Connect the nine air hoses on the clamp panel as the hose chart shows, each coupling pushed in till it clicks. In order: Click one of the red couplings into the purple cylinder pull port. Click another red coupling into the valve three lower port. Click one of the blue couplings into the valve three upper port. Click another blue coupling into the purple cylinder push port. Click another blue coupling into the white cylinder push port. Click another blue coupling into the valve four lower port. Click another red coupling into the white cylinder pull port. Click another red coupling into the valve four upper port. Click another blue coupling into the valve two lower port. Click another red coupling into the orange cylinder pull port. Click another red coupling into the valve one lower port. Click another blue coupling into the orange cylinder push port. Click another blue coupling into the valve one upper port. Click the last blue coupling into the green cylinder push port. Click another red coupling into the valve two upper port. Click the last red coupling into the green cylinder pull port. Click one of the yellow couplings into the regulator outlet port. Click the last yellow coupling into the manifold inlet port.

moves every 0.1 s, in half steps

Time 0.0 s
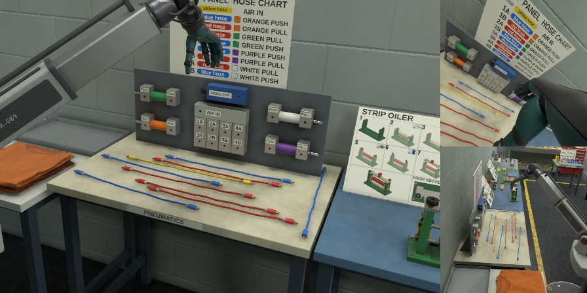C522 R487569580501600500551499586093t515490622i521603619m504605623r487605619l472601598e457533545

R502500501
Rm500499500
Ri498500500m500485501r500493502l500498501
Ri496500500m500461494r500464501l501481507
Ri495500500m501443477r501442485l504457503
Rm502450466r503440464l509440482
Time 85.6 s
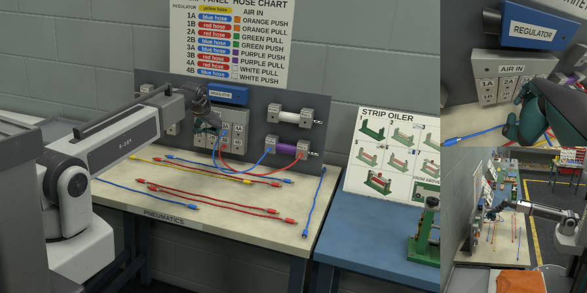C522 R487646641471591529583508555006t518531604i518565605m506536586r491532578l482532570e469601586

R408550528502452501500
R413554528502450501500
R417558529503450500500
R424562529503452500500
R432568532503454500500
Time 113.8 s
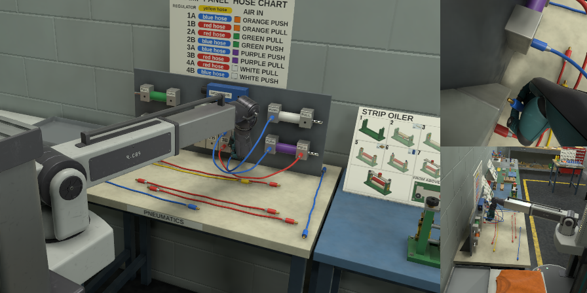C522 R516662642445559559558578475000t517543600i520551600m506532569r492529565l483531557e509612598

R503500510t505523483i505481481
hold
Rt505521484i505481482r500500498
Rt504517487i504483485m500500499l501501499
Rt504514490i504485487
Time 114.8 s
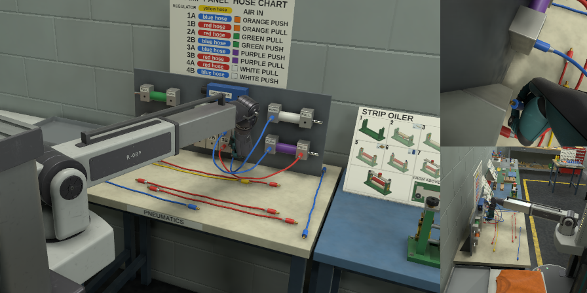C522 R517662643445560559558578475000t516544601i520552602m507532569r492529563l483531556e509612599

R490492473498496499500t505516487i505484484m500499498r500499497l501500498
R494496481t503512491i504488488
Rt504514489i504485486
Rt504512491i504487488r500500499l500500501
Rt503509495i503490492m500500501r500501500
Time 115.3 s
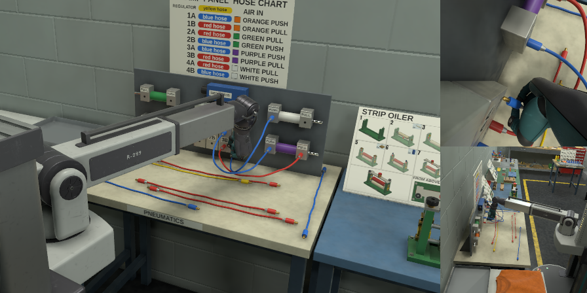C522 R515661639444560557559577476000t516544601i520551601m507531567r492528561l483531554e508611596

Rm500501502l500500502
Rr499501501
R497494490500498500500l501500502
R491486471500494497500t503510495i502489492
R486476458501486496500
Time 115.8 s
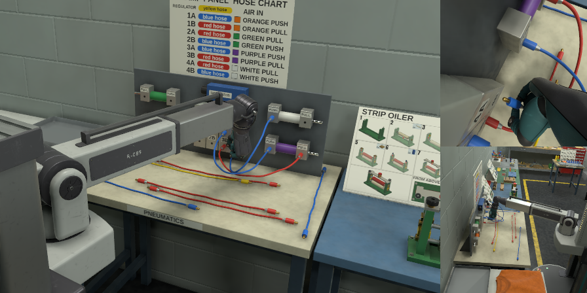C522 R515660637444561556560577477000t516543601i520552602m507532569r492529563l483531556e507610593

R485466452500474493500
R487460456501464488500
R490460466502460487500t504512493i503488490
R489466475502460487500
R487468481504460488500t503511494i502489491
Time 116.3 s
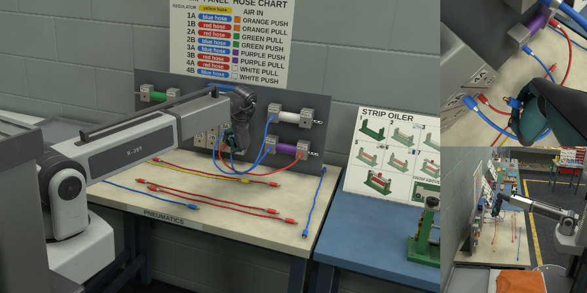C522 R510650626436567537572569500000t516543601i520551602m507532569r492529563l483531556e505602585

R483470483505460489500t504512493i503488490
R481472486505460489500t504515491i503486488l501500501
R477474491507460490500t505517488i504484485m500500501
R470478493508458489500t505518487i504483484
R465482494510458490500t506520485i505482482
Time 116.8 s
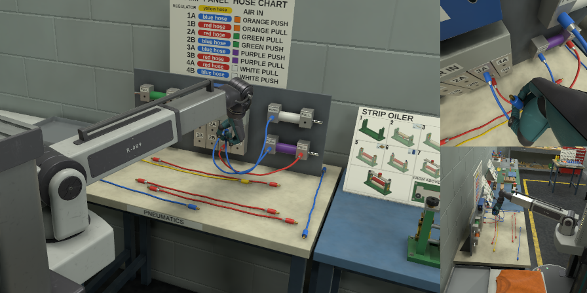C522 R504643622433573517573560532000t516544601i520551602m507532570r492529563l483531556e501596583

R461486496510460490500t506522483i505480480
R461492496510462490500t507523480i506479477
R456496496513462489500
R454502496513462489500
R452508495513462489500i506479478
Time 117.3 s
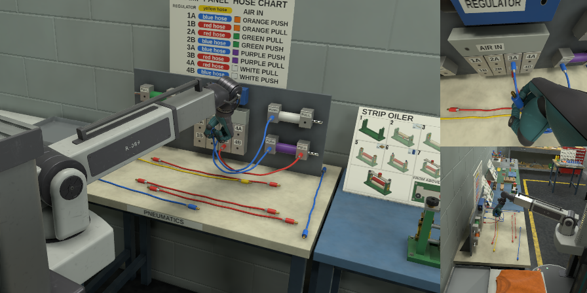C522 R492642620438578502563548561000t516544601i520551602m507532570r492529563l483531556e493595580

R450516494514464488500t506521482i506481479m500500499r500500498l501500500
R450524491517466487500t505517486i505484483m500499497r500499497l500500498
R452532488518468486500t504513490i504488487l500500497
R455540484519470484500t503508494i503492491m500499497r500499497
R457548481519472484500t503503498i502496495m500499498r500499497
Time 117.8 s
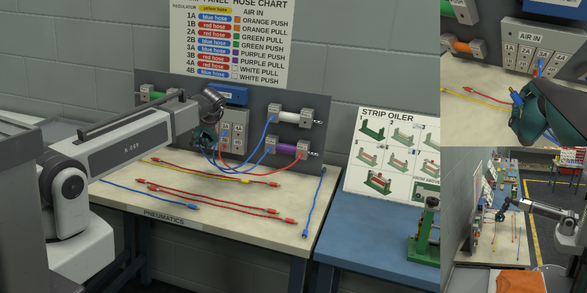C522 R480651617449586497546530583000t515544600i520552601m508531567r492528561l483530553e481602574

R458554480519476484500t502497501i502500498m500499498l501500499
R462560477519478484500t501495503i501503500m500501502r500501501l501501502
R466566478519482484500m499502506r499502504l501501505
R471568482518484486500m499502508r499502505l501501507
R479566485515488489500t502510494i502490494m499502508r499501506l501500508
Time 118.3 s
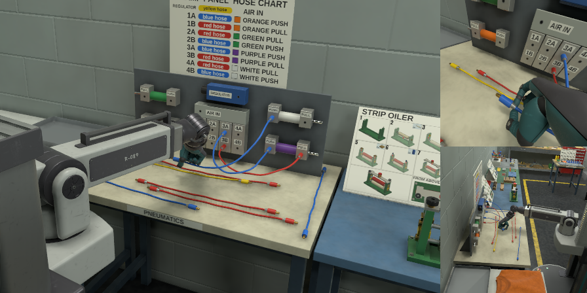C522 R471667612462592504533510594000t516539603i521555601m507532572r492529565l483531558e470617563

R484562488510492493500t504521484i504482485r500501503l501500505
R490554493505496496500t505524479i506480481m501500500r500500499l501500501
R497538498502498497500t505523480i506481482m500500497r500500496l500500498
R500518500501500498500m500499496
Rt504522483i505482483r500500496l500500498
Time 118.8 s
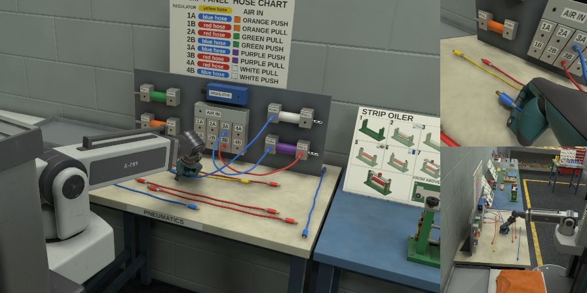C522 R469677610465593507531505595000t517542601i520551600m507533572r492529566l483531558e467628560

Rt504519487i504484487m500499497l501500498
R503498500t503515490i503487490r500499497l501500498
Rt502511493i502490493
hold
R503500502r499500499l501500501
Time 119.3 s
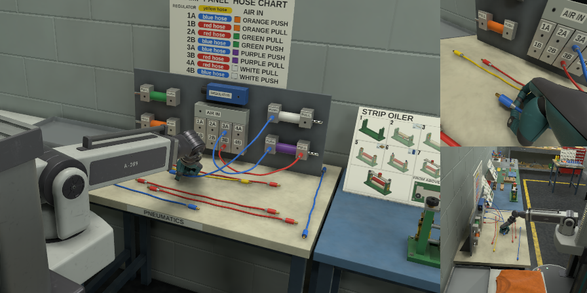C522 R470677610465593507531505595000t516543602i520551601m507532569r493528563l483531555e467627559

hold
hold
hold
Rt503510494i502491494m500501502r500500501l500500502
Rt502502499i500500499m500501508r500501506l501499505
Rt501492502i498510503m500502509r499502512l500500508
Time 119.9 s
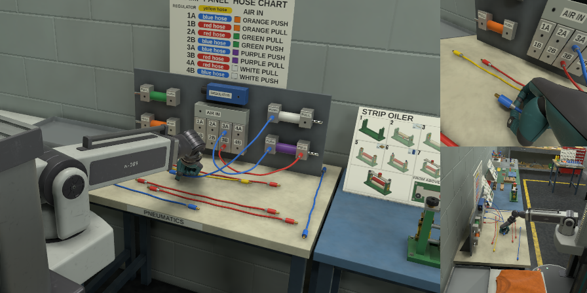C522 R470677610465593507531505595000t517542603i520552601m507533574r492529567l483530559e467627560

Rt501489501i498514504m500502509l500501509
Rt500488501r499502508
Rt500490501r500502505l500501504
Rm499501503r500502506
Rl500501504
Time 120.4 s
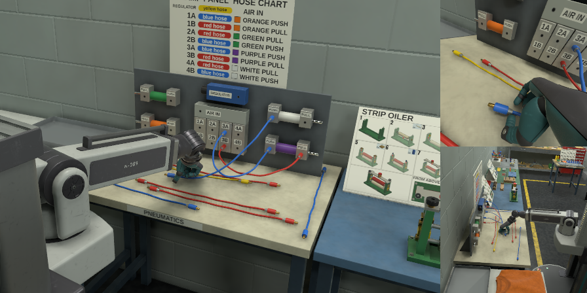C522 R470677610465593507531505595009t517527605i518565605m506535582r491532579l483531567e467627560

Rt501500500m500501503r500501502
Rt500503500m500501503r500499498
R503500500m500501503
Rt500503499
R502490501
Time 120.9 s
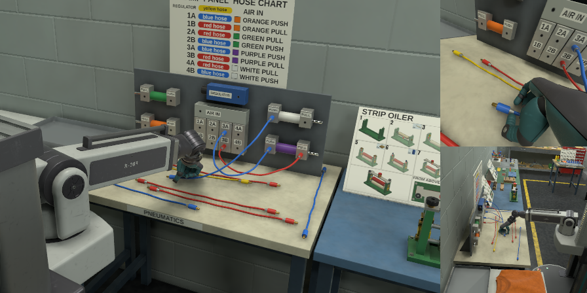C522 R470677610465593507531505595006t518530604i518565605m506536586r491531579l482532570e467627559

R502472501499498502500m500500501
R500458503496494505500
R503452507494488508500
R498462506497484508500
R488482503505486506500
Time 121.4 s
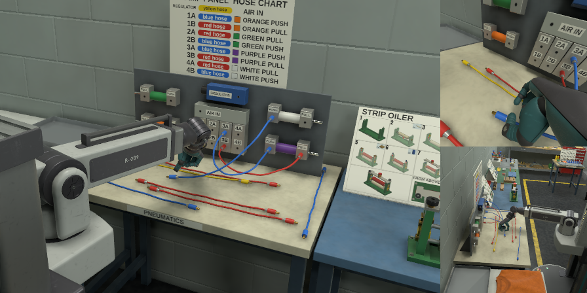C522 R470668611461592502524508597006t518530604i518565605m506536587r491531579l482532570e470620562

R486510499508490503500
R491532499506496502500
R499536502
R502520501
hold
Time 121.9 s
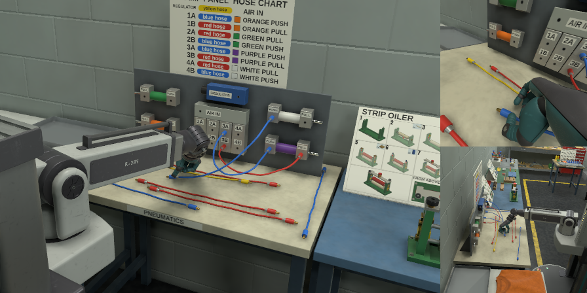C522 R467673611459591504519505598006t518530604i518565605m506536587r491531579l482532570e470625562

hold
R496516499498492496500
R493532500497484493500
R493534500497484493500
R496528499499490494500
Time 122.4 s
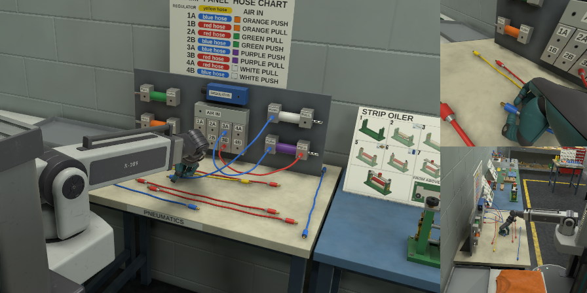C522 R466678611463593499511505599005t518530604i518565605m506536587r491531579l482532570e470628563

R498520499
R500516500
Ri499502503
Ri498503503
Rt499500501i498503504
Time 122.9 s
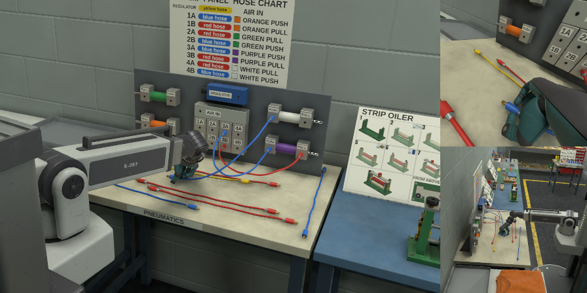C522 R466679611464593500510504599004t518530603i519563602m506536587r491531579l482532570e470629563

Ri498504504
hold
R501512498t500504501i500499503
R501510498i500498502
Rt499505501i500497502
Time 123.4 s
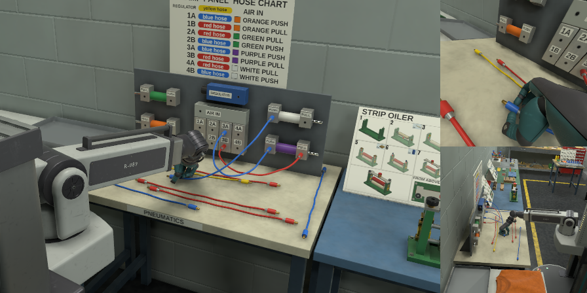C522 R466678611464593499510505599002t518532604i519561603m506536587r491531579l482532570e470629563

Rt499503500i500497501
Rt500506497i501495498m500500499r500500498
Rt501517490i503486491m500499496r500499496l501500497
Rt503526483i505479483m500498496l501499496
R503492500499504502500t503527482i506477482m500498496r500499496l501499496
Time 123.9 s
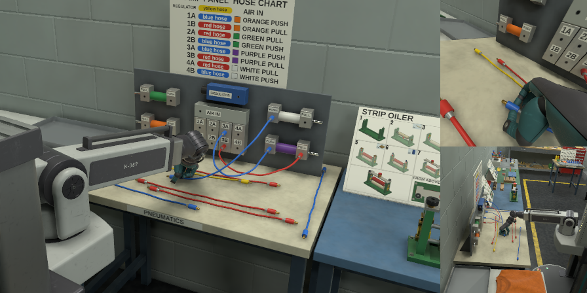C522 R466679611464593499510505599000t519535602i519558601m506535583r491531576l483531567e470629563

R507470500496508502500m500498496r500499496l501499496
R516446502492518504500t502525484i505479484m500499496r500499496l501500496
R526432502486528505500t502521487i504482487m500499496r500499496l501500496
R534432500483538507500t501517490i503485491m500499496r500499496l501500496
R540436502481546509500t502518488i503484489m500499496r500499496l501500496
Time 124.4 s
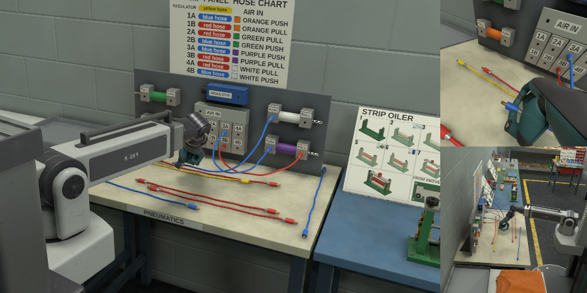C522 R472664611459591498533516593000t517536604i519559604m507533577r492529570l484531560e470617564

R545442503482548512500t503520486i504481486m500499496r500499496l500500497
R546448504482548512500t504523483i505479483m500499496r500499496l500500498
R548452505482548514500t504525481i505477480m500500496r500500496l500500498
R551454508484550515500t505526479i506476478r500500496l500500499
R553458509484550518500i506476479m500501498
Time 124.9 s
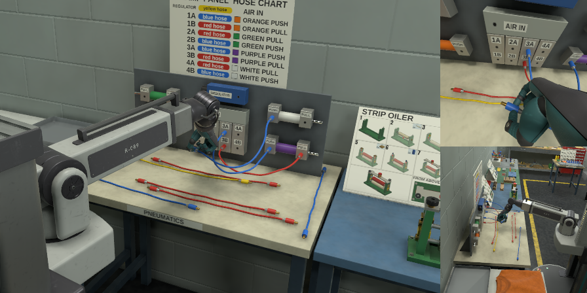C522 R483650612448585506566535567000t517536604i519559603m507532571r492528565l483531556e476603568

R557458509486550519500m500500498r500500497
R559464513488548521500
R563472516488548521500
R562484520489548522500
R560498523492548521500
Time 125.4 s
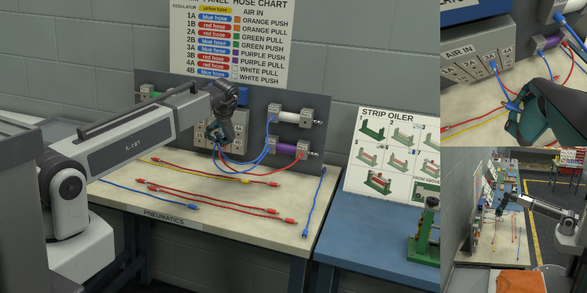C522 R498643617438575522578555529000t518537604i519559603m507532570r492528564l483531556e490595575

R556516525495548524500
R552532528495548524500
R544544532498548523500
R539554535501546523500
R537558541502544521500
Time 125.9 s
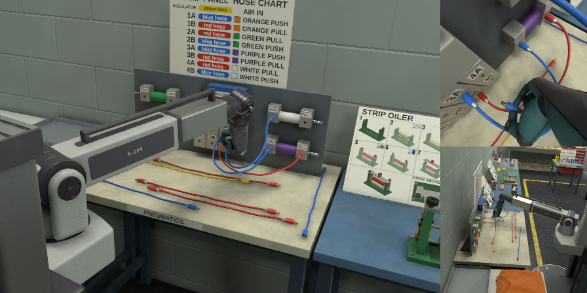C522 R510653626438562548569572496000t518537604i519559603m507532570r492528564l483531556e502603581

R538558547503540517500
R531548549503530512500
R526532546503516507500
R517516532500508503500
R507504515t504525480r500501498
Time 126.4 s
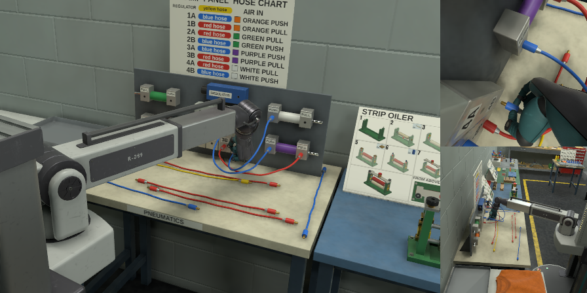C522 R517661637443556560561578485000t517537604i519559603m507532570r492528564l483531556e509613589

R500500503t504523483i506478482
Rt503519487i504481486m500500499r500500498l501500500
Rt502515490i503485489r500500497l500500499
Rt502512493i503487492r500500498
Rl500500501
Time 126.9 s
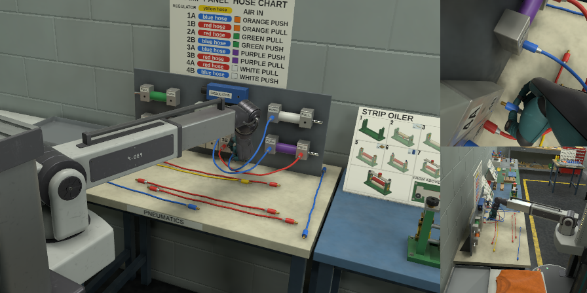C522 R516661637443556560561578485000t517536604i519559604m507532569r492528563l483531555e509613590

R500500500
hold
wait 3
R501502506500504500500
R500502510500508500500
R501500513500508500500
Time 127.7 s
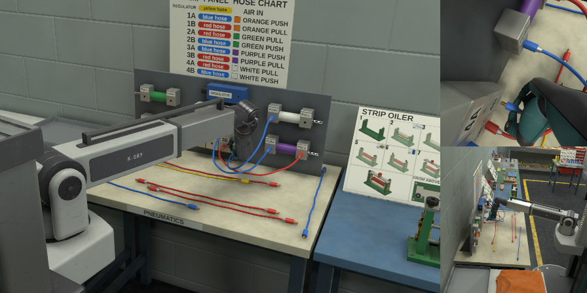C522 R516661637444556561561578484000t517536604i519559604m507532569r492528563l483531555e508613590

R503500510
R504500508
R503500507
R501500508
R501500508
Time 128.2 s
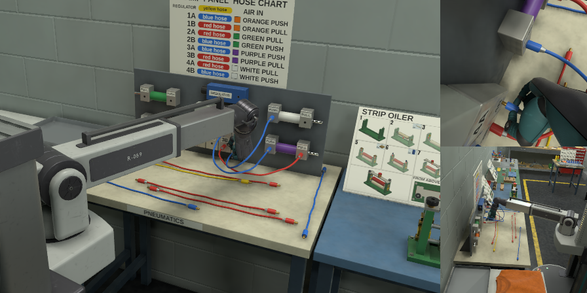C522 R517661640446556562560578482000t517536604i519559604m507532569r492528563l483531555e508613592

R502500511t502514491i503486490m500500501r499500500l501500502
R502500511t503517490i504483488
R502500514t504519488i505481486
R502498514t504522485i505479483
Rt505524483i506478481
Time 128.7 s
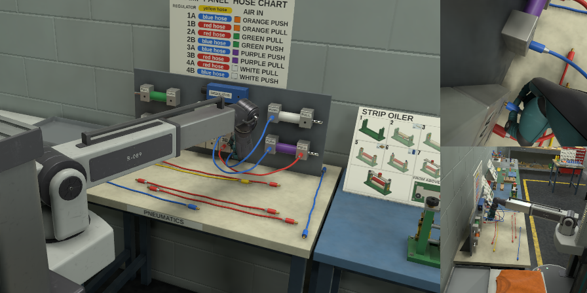C522 R517661641446556562560578482000t517536603i519559603m507532570r492528564l483531556e509613594

Rt505526481i506476479
hold
hold
R501500513
R503500517
R503500520
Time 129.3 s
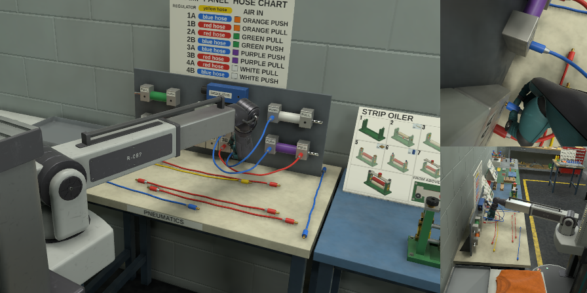C522 R517661642446556563560578481000t516537603i519559603m507532570r492528564l483531556e509613594

R502500521t505526480i506476480
R500498520
R502496518
hold
R500498517
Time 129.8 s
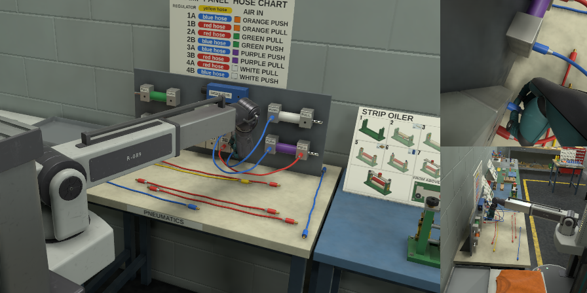C522 R518661643446556563560578481000t515538603i519560603m507532570r492528564l483531556e509613596

R497500510
R498502503
R498502499
R496502495
hold
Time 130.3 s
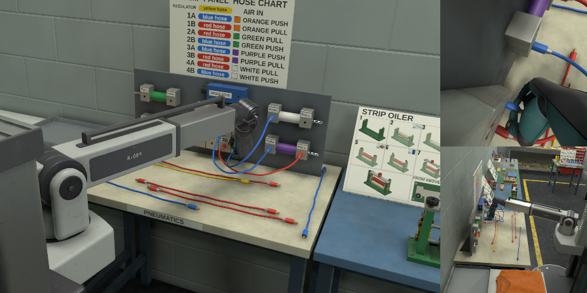C522 R517661643446556563560578482000t517537603i519560603m507532570r492528564l483531556e509613594

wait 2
Rt502514491i503486491
R500500500t500500499i500500499r500500501l500500501
Rt500499500i500501500r500500501l500500501
Rr500500499l501500500
R500502500t500499500i500499500r500500499l500500499
R501500498t500499500i500501500
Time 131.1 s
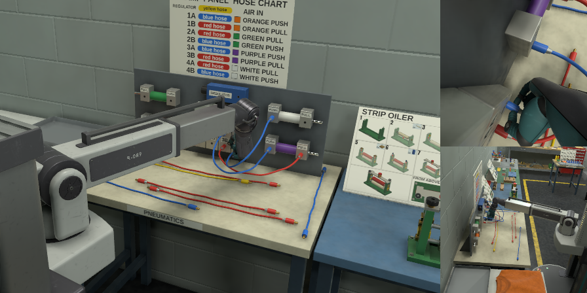C522 R517661642446556562560578482000t517535604i519562604m507532570r492528564l483531556e509613594

R509486484500504497500t500495500i500503500
R516470467499508494500i500504500
R516450450495518489500t500496499i500502500m500500503r500500502l500500502
R509438440492530487500t500498500i499500501m500502509r500501505l500500505
R501432434489538485500m500503510r500501505l500501510
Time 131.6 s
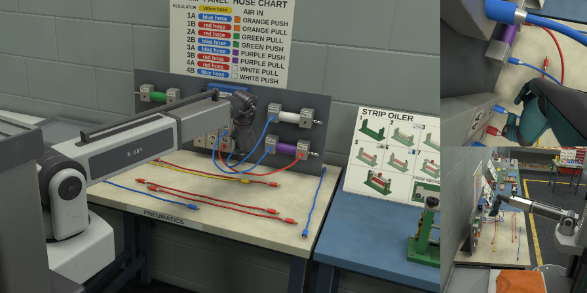C522 R521651631461562568562572469005t517530603i518565604m507533576r492529568l482531559e505605586

R496432430486542482500t500500501m500503509r499502509l500500506
R493438428482544480500m500501503l500501508
R492444425481544482500m500501503r499502506
R495454422480544483500m499501503r500501503l500501502
R497464416477544484500l500501502
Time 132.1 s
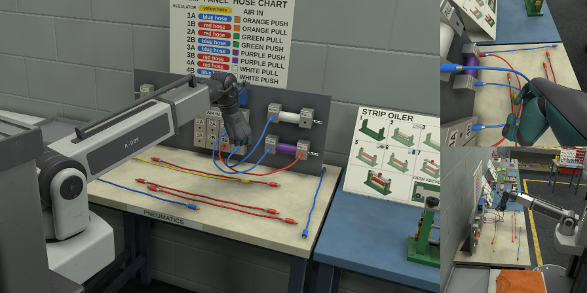C522 R520638614494575566556557440006t517530604i518565605m507535582r491531577l482532568e489591577

R504478406476544482500m500501503r500500501l500501503
R510492401476544485500
R518510397477542488500m500501502
R528522397475540490500m500500502
R538534399476540492500
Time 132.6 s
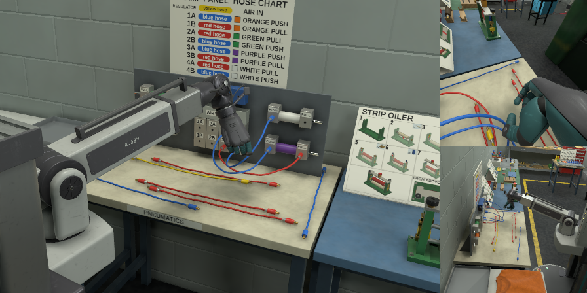C522 R526638584528586543531535411006t517530604i518565605m506536586r491531579l482532570e483591569

R546542402477540494500m500500501
R553550410479540495500
R558552416478542496500
R562554424480542500500
R567556428482542502500
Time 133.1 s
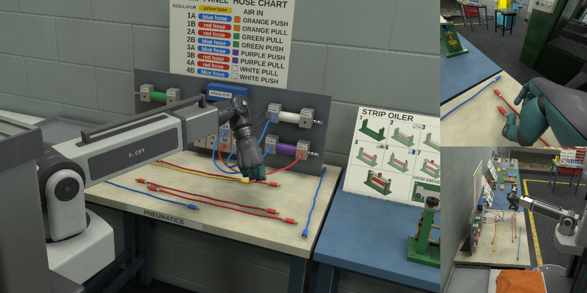C522 R539649563540590519501520402006t517530604i518565605m507536587r491531579l482532570e497603564

R568560433484540501500
R566562439484538501500
R560566447488534503500
R553568457489530505500
R538562471492522504500
